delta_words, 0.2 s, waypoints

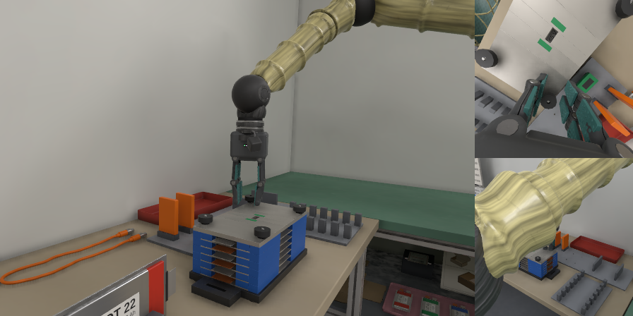R 31 178 729, 1 100 -1, -98 1 19, 35. Base. Camera 1130, 0 13 99, 100 -3 0

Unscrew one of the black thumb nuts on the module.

R right 3 down 1 away 18 tipaway 0 close 1 B500500500
